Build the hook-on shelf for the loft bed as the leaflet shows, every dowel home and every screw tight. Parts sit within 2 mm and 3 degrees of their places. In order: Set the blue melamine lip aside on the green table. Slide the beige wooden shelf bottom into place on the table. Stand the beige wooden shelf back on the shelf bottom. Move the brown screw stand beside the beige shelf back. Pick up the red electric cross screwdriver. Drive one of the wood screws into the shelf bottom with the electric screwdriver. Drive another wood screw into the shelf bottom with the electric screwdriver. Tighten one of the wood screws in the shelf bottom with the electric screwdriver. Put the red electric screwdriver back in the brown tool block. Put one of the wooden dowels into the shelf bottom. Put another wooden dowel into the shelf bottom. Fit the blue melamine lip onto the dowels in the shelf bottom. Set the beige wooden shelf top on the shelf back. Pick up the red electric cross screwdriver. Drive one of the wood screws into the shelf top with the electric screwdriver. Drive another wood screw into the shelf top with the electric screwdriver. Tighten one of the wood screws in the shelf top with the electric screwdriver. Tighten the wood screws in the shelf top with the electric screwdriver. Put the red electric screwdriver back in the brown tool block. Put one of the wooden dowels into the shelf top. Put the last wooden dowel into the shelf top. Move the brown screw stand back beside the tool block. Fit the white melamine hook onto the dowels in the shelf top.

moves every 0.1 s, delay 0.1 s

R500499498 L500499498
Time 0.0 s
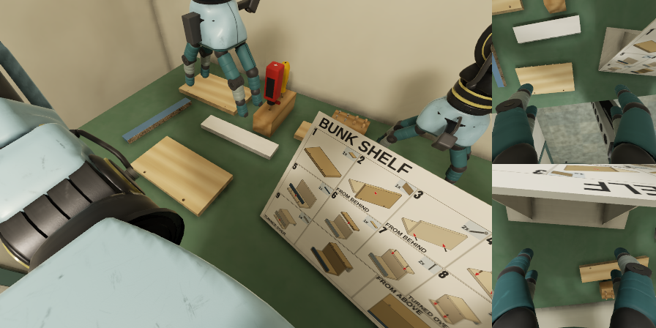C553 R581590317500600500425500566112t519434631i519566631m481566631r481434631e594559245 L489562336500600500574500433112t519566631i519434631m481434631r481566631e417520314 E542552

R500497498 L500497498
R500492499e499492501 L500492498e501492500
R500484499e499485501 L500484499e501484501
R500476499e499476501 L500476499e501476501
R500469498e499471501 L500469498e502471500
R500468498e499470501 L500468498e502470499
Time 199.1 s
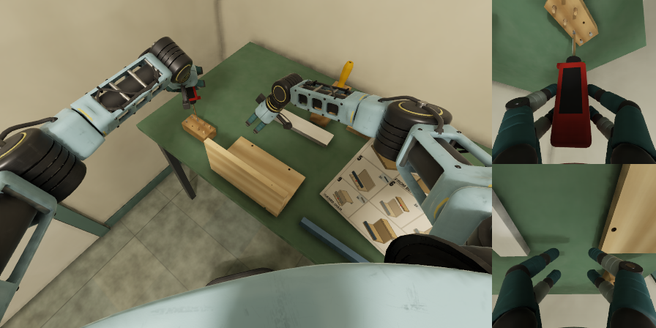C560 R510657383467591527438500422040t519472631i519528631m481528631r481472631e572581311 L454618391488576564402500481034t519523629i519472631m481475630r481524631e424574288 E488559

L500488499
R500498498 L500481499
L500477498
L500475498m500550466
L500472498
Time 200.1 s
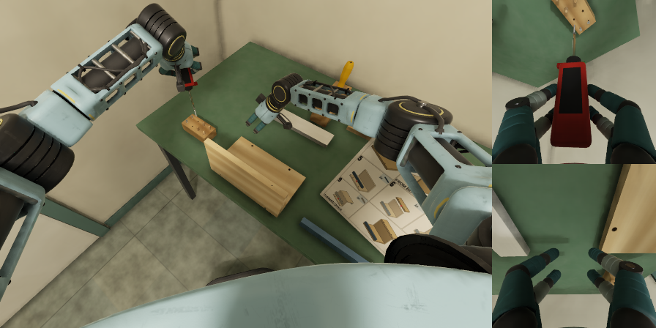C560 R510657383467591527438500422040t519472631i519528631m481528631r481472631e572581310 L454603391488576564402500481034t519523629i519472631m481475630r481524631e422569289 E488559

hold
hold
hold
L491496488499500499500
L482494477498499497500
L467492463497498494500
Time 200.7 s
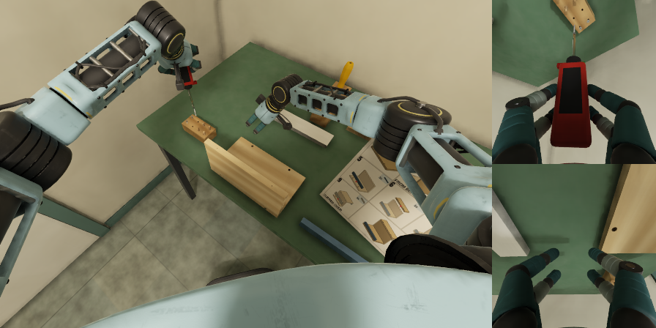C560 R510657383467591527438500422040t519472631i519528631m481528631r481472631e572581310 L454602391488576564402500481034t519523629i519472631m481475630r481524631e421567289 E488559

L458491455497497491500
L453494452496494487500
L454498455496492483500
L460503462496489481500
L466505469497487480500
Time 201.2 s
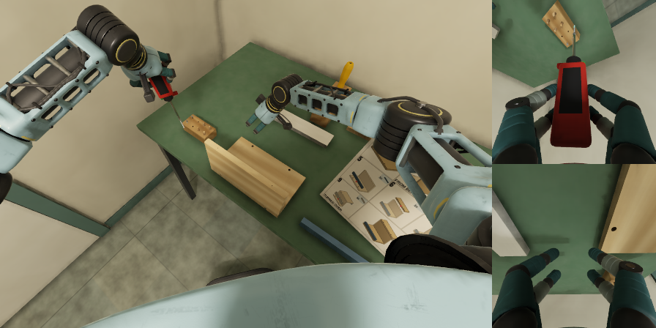C560 R511657383467591527438500422040t519472631i519528631m481528631r481472631e572581310 L436601373497580559405516474034t519523629i519472631m481475630r481524631e397572274 E488559

L472507474497486480500e474507471
L475508476498485480500
L477509477497485480500
L478510477497485480500
L479512478497486480500
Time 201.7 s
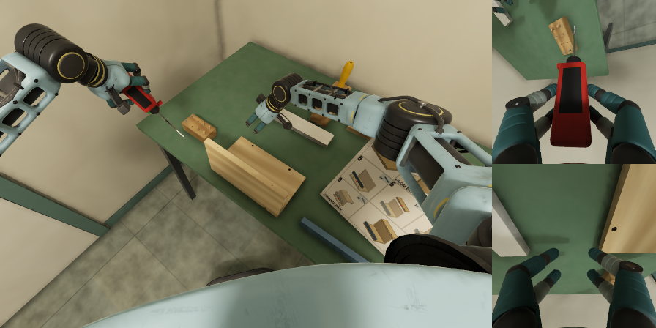C560 R511657383467591527438500422040t519472631i519528631m481528631r481472631e572581310 L426603363507582557418538457034t519523629i519472631m481475630r481524630e388574264 E488559

L480513478497486480500
L480514479496486480500
L481515479495485480500
L482516479495485480500
L483517479495486481500
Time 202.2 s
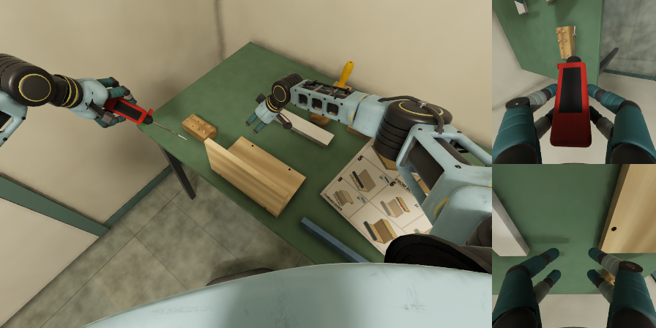C560 R511657383467591527438500422040t519472631i519528631m481528631r481472631e572581310 L417610354520581556446557438034t519523629i519472631m481476630r481524630e381577250 E488559

L484517480495486481500
L486518480494486481500
L488520480493486481500
L489521479493486481500
L490522479493486482500
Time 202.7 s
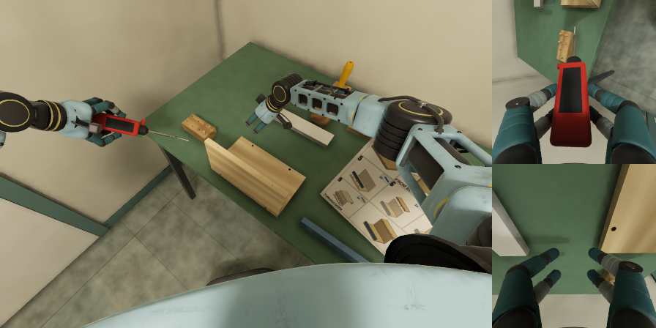C560 R511657383467591527438500422040t519472631i519528631m481528631r481472631e572581310 L411617347530578555474562426034t519523629i519472631m481476630r481524630e379578241 E488559

L491522479493486482500
L493524478492486482500
L494525476492486481500
L496526475491486481500
L498527475491486482500
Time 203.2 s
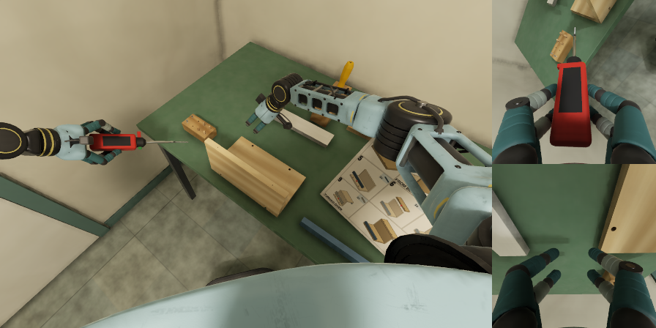C560 R511657383467591527438501422040t519472631i519528631m481528631r481472631e572581311 L408628338540575554507556417034t519523629i519472631m481476630r481523630e377578233 E488559

L500528474490486482500t499466482i501553462m501549466r501451465
L502528473490486482500
L506528472490487482500
L509527471490487482500
L512528470489487483500e500499490
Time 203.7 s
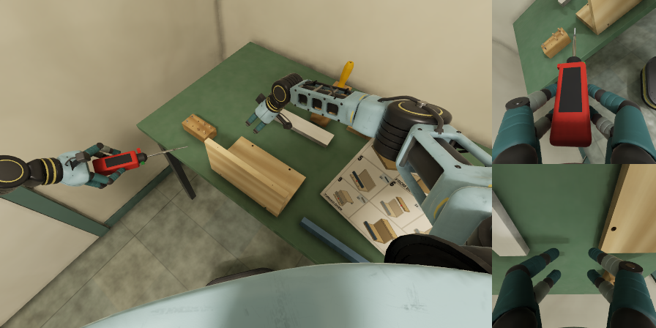C560 R511657383467591527438501422040t519472631i519528631m481528631r481472631e572581311 L408640328548570552537538415034t519523629i519472631m481476630r481523630e376577226 E488559

L515528469488488483500
L519528467488488483500
L522528465487488483500
L525528463487488483500
L528527461487488483500
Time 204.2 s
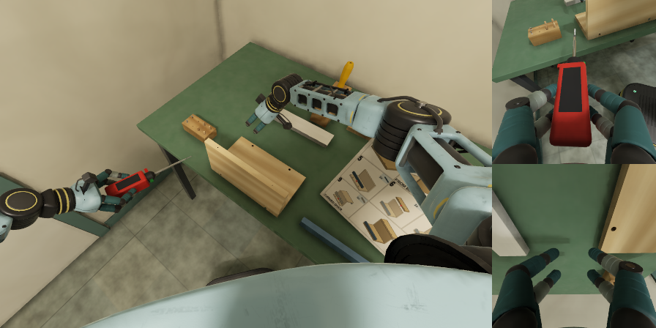C560 R511657383467591527438501422040t519472631i519528631m481528631r481472631e572581311 L414653315556566551559512420034t519523629i519472631m481476630r481523630e377578221 E488559

R500503498 L533527458486488484500
R500507497 L538525457486488484500
R499512497 L542525455486489485500i501553463m501549467r501452465
R499515496 L545523457487490486500
R498518496 L543520471489493489500
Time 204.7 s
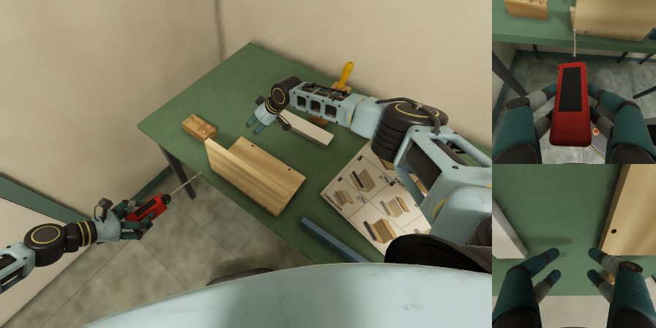C560 R510659383467591527438501422040t519472631i519528631m481528631r481472631e571582311 L428664298562562548571481432034t519523629i519472631m481476630r481523630e378580215 E488559

R498519495 L538514489492495492500i501554462m501549467r501452465
R499516496 L528508504
R499513496 L519504509i501553462m501549467r501452465e503511513
L510501507i501553462m501549467r501452465
R500503497 L504499503i501553462m501549467r501452465
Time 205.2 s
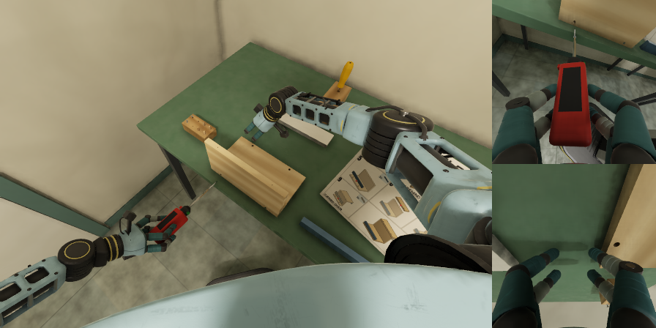C560 R509666382467591526438500422040t519472631i519528631m481528631r481472631e568586310 L442671293565560546573466441034t519523629i519472631m481476630r481523630e381586216 E488559

Li501553462m501549467r501452465
Li501553462m501549467r501452465
Li501553462m501549467r501452465
Li501553462m501549467r501452465
Li501553462m501549467r501452465
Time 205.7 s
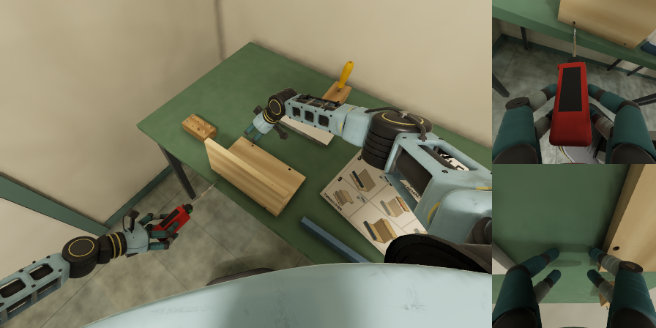C560 R509667382467591527438501422040t519472631i519528631m481528631r481472631e568586310 L443670294565560546573466441034t519523629i519472631m481476630r481523630e381586217 E488559

Li501553462m501549467r501452465
R502499500 L501499500i501553462m501549467r501452465
L502499500i501553462m501549467r501452465
Li501553462m501549467r501452465
L501499500501499500500i501553462m501549467r501452465
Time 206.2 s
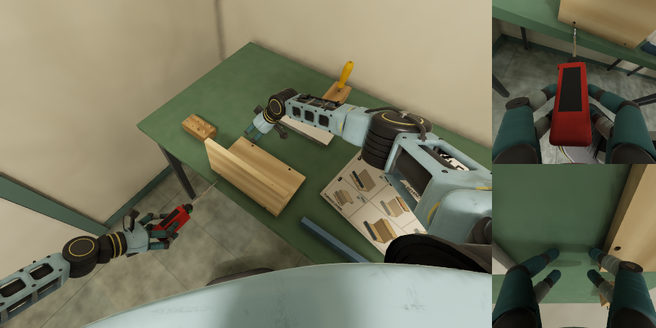C560 R509667382467591527438501422040t519472631i519528631m481528631r481472631e568586310 L443670294565560546573466441034t519523629i519472631m481476630r481523630e381587218 E488559

Li501553462m501549467r501452465
Li501553462m501549467r501452465
Li501553462m501549467r501452465
L502499499501500499500i501553462m501549467r501452465
R500500498 L503499499502499498500i501553462m502549467r501452465
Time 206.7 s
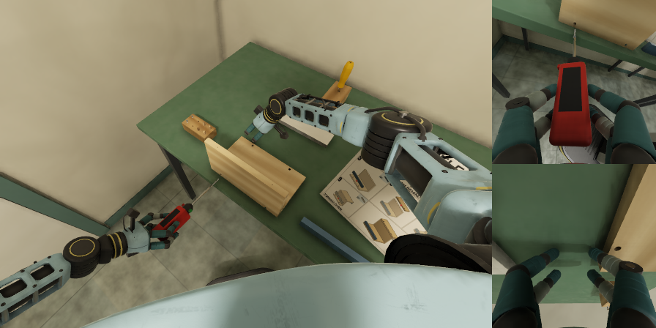C560 R509667382467591527438501422040t519472631i519528631m481528631r481472631e568586309 L443670294565560547574467441034t519523629i519472631m481476630r481523630e381587217 E488559

R499500497 L504500499503498498500i501553462m502548467r501452465
R498501495 L504499501503497498500i501553462m502548467r501452465
R498501495 L504500502i501553462m502548467r502452465
R499501496 L504499502i501553462m502548467r502452465
L503499502i501553462m502548467r502452465
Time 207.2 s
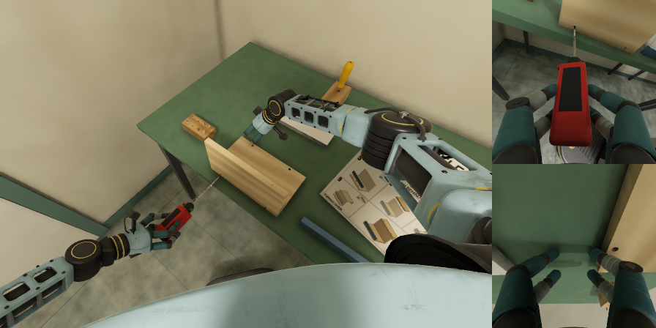C559 R509667381467591527438501422040t519472631i519528631m481528631r481472631e568586309 L445671295565557550574466442034t519523629i519472631m481476630r481523630e382589215 E488559

R500500498 Li502553462m502548467r502452465
Ri500501500 Li502553462m502548467r502452465
Li502553462m502548467r502452465
Ri500502500 Li502553462m502548467r502452465
Li502553462m502548467r502452465
Ri500503500 Li502553462m502548468r502452465
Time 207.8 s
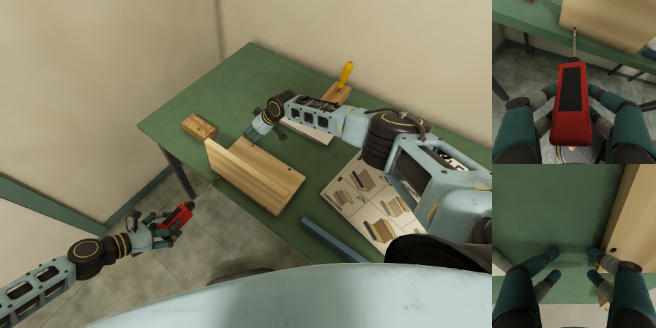C560 R508668381467591527438500422038t519472631i519526631m481528631r481472631e568586309 L445671295565557551574466442034t519523629i519472631m481476630r481523630e383590216 E488559

Ri500503501 L501499499i502553462m502548468r502452465
Ri500504501 L502499501501501499500i502553462m502548468r502452465
L503499503i502553462m502548468r502452465
L505499506i502553462m502548468r502452465
Ri500504501 L506499507501500500500i502553462m502548468r502452465
L507499508i502553462m502548468r502452465
Ri500505501 L506498508i502553462m502548468r502452465
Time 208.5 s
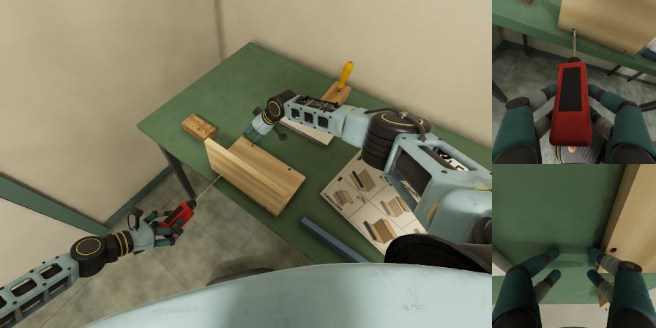C560 R508668381467591526438500422039t519472631i519527631m481528631r481472631e568586309 L447671297566556551574466441034t519523629i519472631m481476630r481523630e383592217 E488559

L505498506i502553462m502548468r502453465
L505499505i502553462m502548468r502453465
R500500498i500505500 L505499504i502553462m502548468r502453465
R500500497i500506500 L504499504i502553462m502548468r502453465
R499500497 L504498503i502553462m502548468r502453465
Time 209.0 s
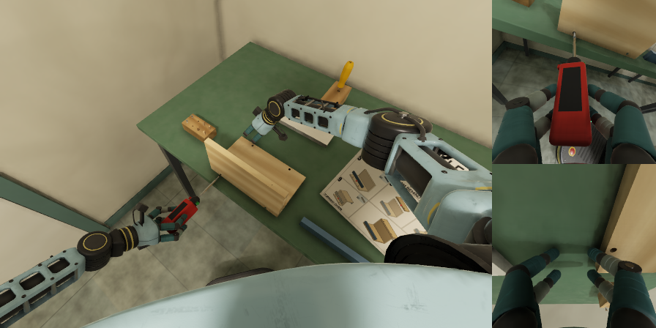C560 R508668381467591526438500422039t519472631i519527631m481528631r481472631e568586309 L449671300566556551574466441034t519523629i519472631m481476630r481523630e384592219 E488559

R499500496 L504498503i502553462m502548468r502453465
L505498503i502553462m502548468r502453465
R498500496i500509501 Li502553462m502548468r502453465
R498500496i500511502 Li502553462m502548468r502453465
Ri500513502 Li502554462m502548468r502453465
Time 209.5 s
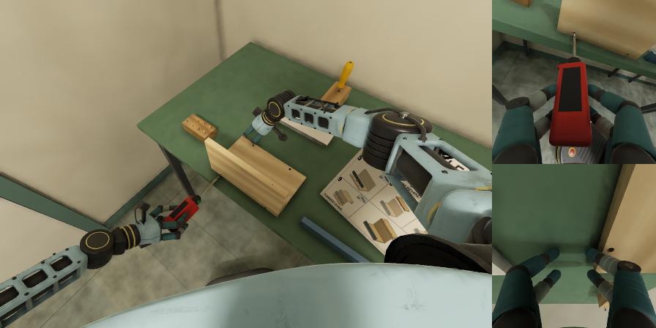C559 R508668380467591527438501422035t519472631i519523630m481528631r481472631e569586309 L450671301566556551574466441034t519522628i519472631m481476630r481522630e384593221 E488559

Ri500515502 Li502554462m502548468r502453465
R498501497i500516502 Li502553462m502548468r502453465
Ri500517502 Li502553462m502548468r502453465
Ri500519502 Li502554462m502548468r502453465
Ri500520502 Li502554462m502548468r502453465
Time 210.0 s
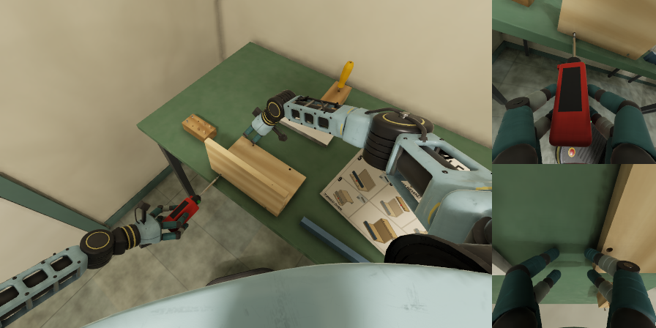C559 R508667380467591527438501421034t519472631i519522630m481528631r481472631e569586309 L450671301566556551574466442034t519522628i519472631m481476630r481522630e384593221 E488559

Ri500521502 Li502554462m502548468r502453465
Ri500522502 Li502554462m502548468r502453465
Ri500523502 Li502554462m502548468r502453465
Ri500524502 Li502554462m502548468r502453465
Ri500525501 Li502554462m502548468r502453465
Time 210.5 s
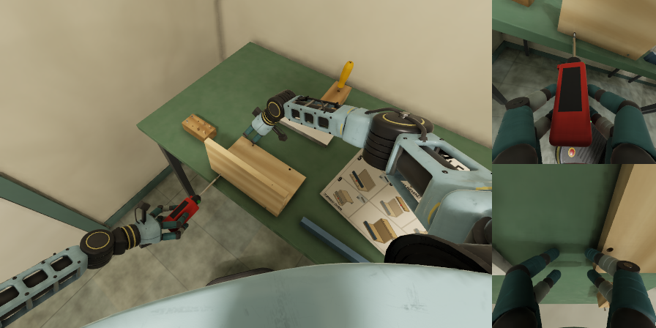C560 R508667380467591527438501421035t519472631i519523630m481528631r481472631e569586309 L449671301565556551574466442034t519522628i519472631m481476630r481522630e384593221 E488559

R497501496i500526501 Li502554462m502548468r502453465
Ri500526501 Li502554462m502548468r502453465
Ri500527500 Li502554462m502548468r502453465
Ri500527500 Li502554462m502548468r502453465
R497501496i500528500 Li502554462m502548468r502453465
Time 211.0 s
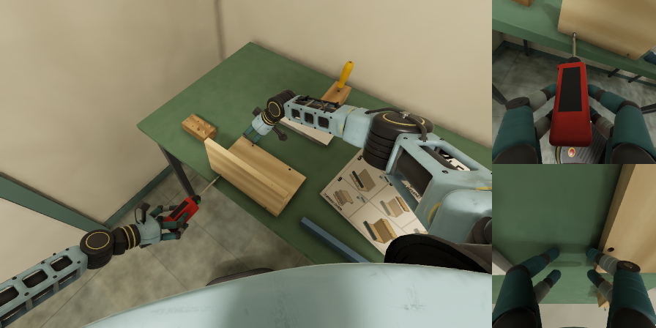C560 R508667380467591527438501421036t519472631i519524631m481528631r481472631e569586309 L449671301565556551574466442034t519522628i519472631m481476630r481522630e384593221 E488559

Ri500528500 Li502554462m502548469r502453466
Ri500528500 Li502554462m502548469r502453466
Ri500529499 Li502554462m502548469r502453466
R497501496499500501500 Li502554462m502548469r502453466
R496501495i500529499 L503498503i502554462m502548469r502453466
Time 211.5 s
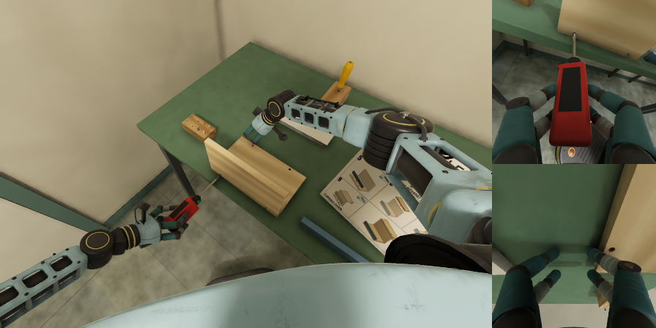C560 R508667380467591527438501421038t519472631i519526631m481528631r481472631e569586309 L449671301566556551574466442034t519522628i519472631m481476630r481522630e384593220 E488559

Ri500529499 L504498504i502554462m502548469r502453466
R495500494i500529499 L505498505i502554462m502548469r502453466
R495500493i500530499 Li502554462m502548469r502453466
L506498506t499467483i500554463m500549465r500452465
R495501493 L507498507
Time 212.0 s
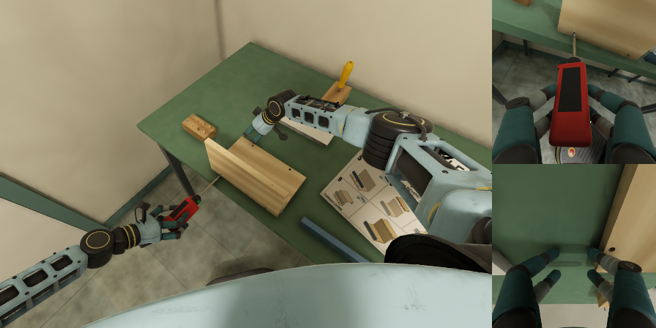C560 R508667380467591526439500421038t519472631i519526631m481528631r481472631e569586309 L450671301566556550574466442034t519522628i519472631m481476630r481522630e384593221 E488559

Ri500532498
R494502493
R494502494i500535498 L506499505
Ri500536499 L506499505
Ri500538499
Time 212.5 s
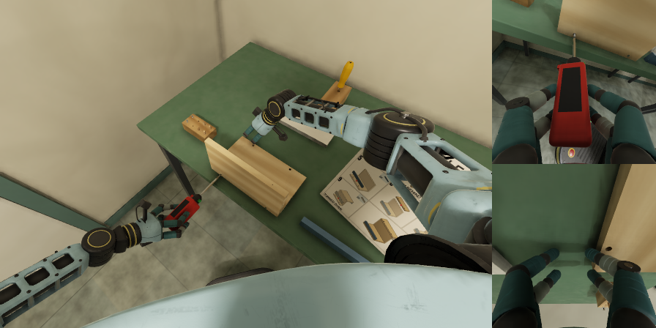C559 R508667380467591526439500421035t519472631i519523630m481528631r481472631e569586309 L450671302566556550574466442034t519522628i519472631m481477630r481522630e384593222 E488559

Ri500539498
Ri500540498
Ri500541498
Ri500542497
Ri500543497
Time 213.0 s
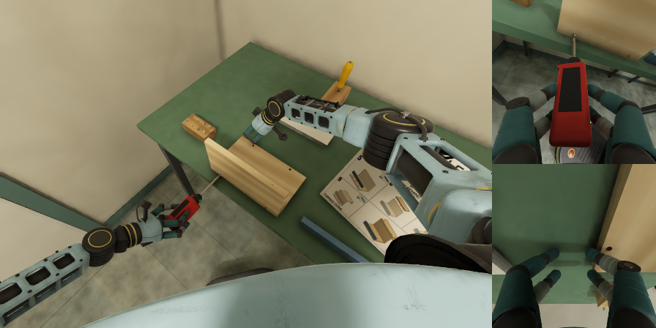C559 R508667380467591526439500421035t519472631i519523630m481528631r481472631e569586309 L450671302566556551574466442034t519522628i519472631m481477630r481522630e384593222 E488559

Ri500543497 L505498504
Ri500544496
Ri500544496 L505499504
Ri500544496 L505499504
Ri500545495
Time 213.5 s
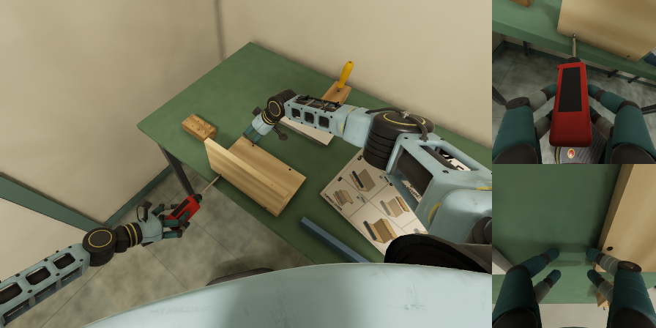C560 R508667380467591526439500421037t519472631i519525630m481528631r481472631e569586309 L450671302566556551574466442034t519522628i519472631m481477630r481522630e384593222 E488559

hold
L505498505
Ri500545495
hold
Ri500546494
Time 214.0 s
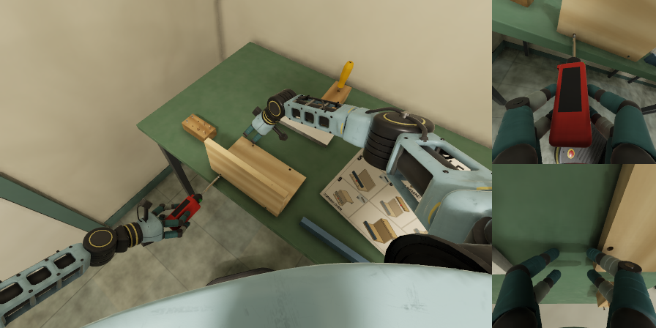C560 R508667380467591526439500421037t519472631i519525630m481528631r481472631e569586309 L451671302566556551574466442034t519522628i519472631m481477630r481522630e384593222 E488559

hold
hold
Ri500546494
L505499505
hold
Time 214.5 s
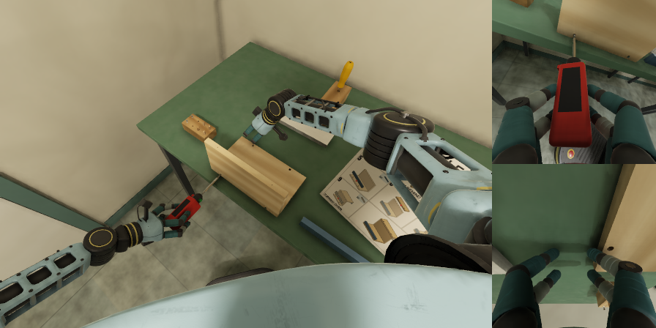C560 R508667380467591526439500421038t519472631i519526630m481528631r481472631e569586309 L451671302566556551574466442034t519522628i519472631m481477630r481522630e384593222 E488559

hold
L505498505
hold
L505498505
hold
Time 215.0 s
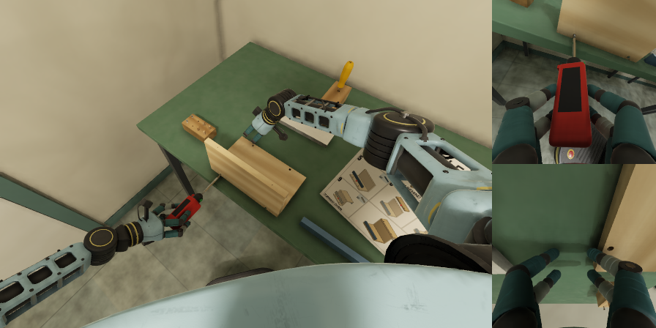C560 R508667380467591526439501421038t519472631i519526630m481528631r481472631e569586309 L451671302566556551574466442034t519522628i519472631m481477630r481522630e384593222 E488559

hold
L505499505
hold
hold
hold
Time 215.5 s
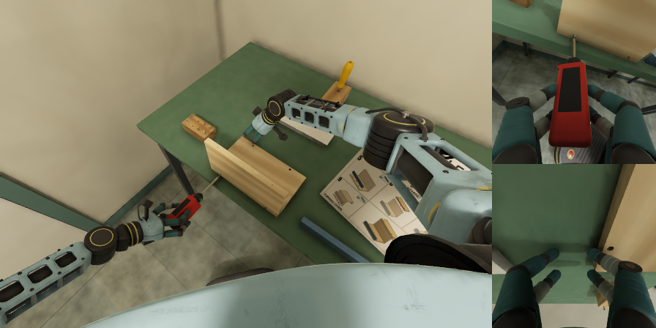C560 R508667380467591526439501421038t519472631i519526630m481528631r481472631e569586309 L451671303566556550574466442034t519522628i519472631m481477630r481522630e384593223 E488559

hold
hold
hold
L504499505
L505499505
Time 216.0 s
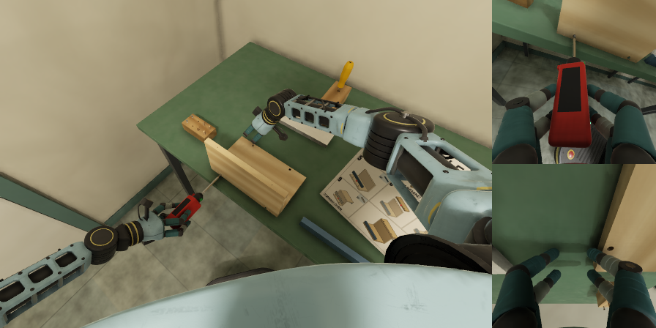C560 R508667380467591526439500421038t519472631i519526630m481528631r481472631e569586309 L451671303566556551574466442034t519522628i519472631m481477630r481522630e384593223 E488559

hold
hold
hold
L505499505
hold
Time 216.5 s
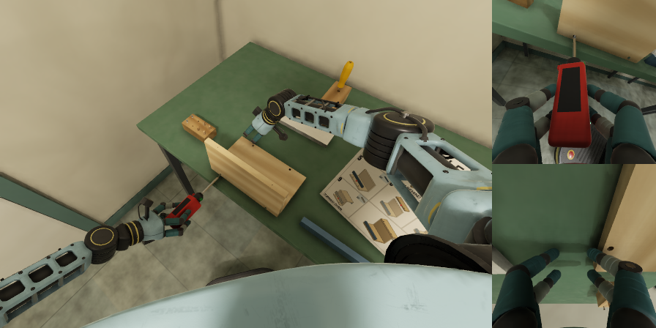C560 R508667380467591526439501421038t519472631i519526630m481528631r481472631e569586309 L451671303566556551574465442034t519522628i519472631m481477630r481522630e384593223 E488559

hold
hold
hold
hold
hold
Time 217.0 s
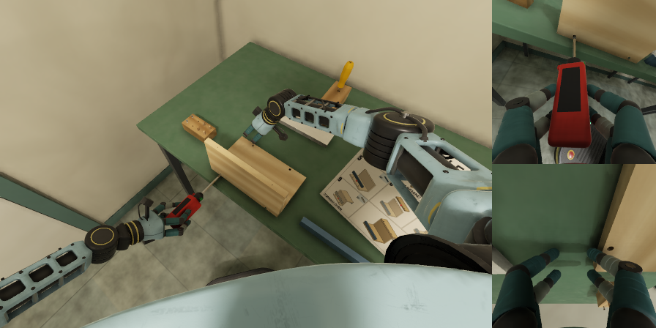C560 R508667380467591526439500421038t519472631i519526630m481528631r481472631e569586309 L451671303566556551574465442034t519522628i519472632m481477630r481522630e384594223 E488559

hold
hold
hold
hold
L505499505
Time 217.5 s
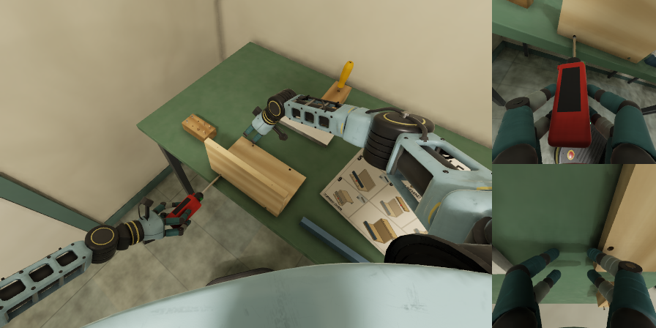C560 R508667380467591526439500421038t519472631i519526630m481528631r481472631e569586309 L451671303566556551574465442034t519522628i519471632m481477630r481522630e384594223 E488559

R494502492
R493503492
L506499505
hold
R493503492
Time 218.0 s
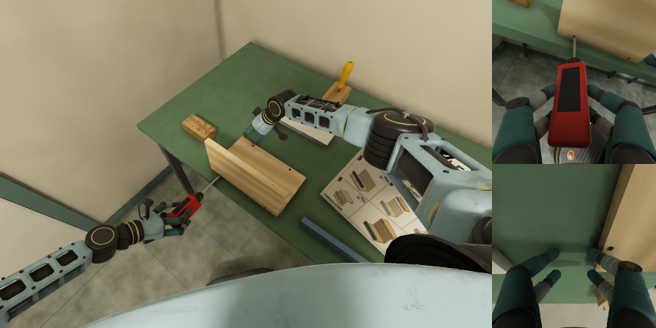C560 R508667380467591526439501421038t519472631i519526630m481528631r481472631e569586309 L451671303566556550574465442034t519522628i519471632m481477630r481521630e384594223 E488559

L506499506
hold
L506498505
L506498505
hold
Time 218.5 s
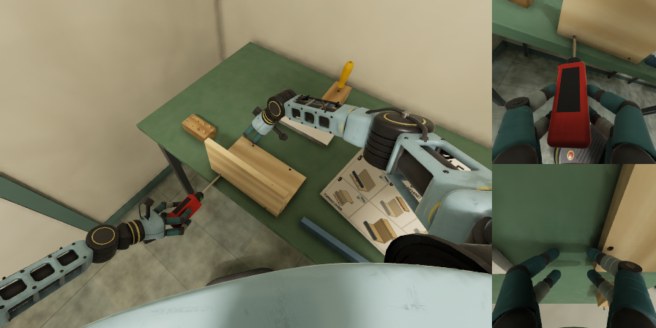C560 R508667380467591526439501421038t519472631i519526630m481528631r481472631e569586309 L452671304566556551574465442034t519522628i519471632m481477630r481521630e384594223 E488559

L506499506
hold
hold
hold
L506499506
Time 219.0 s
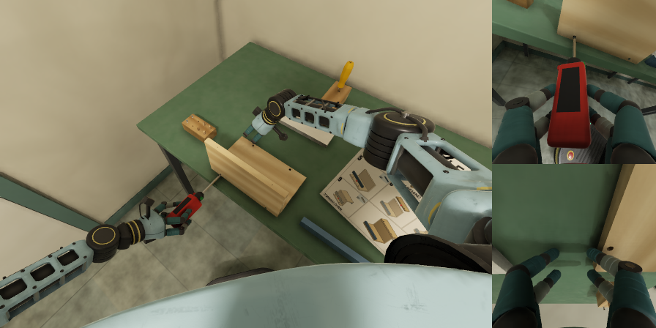C560 R508667380467591526439501421038t519472631i519526630m481528631r481472631e569586309 L452671304566556551574465442034t519522628i519471632m481477630r481521630e384594224 E488559

hold
hold
hold
hold
L507499506
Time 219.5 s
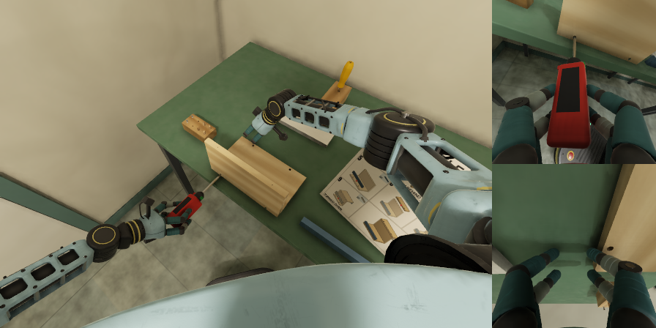C560 R508667380467591526439501421038t519472631i519526630m481528631r481472631e569586309 L452671304566556551574465442034t519522628i519471632m481477630r481521629e384594224 E488559

hold
hold
hold
L507499506
hold
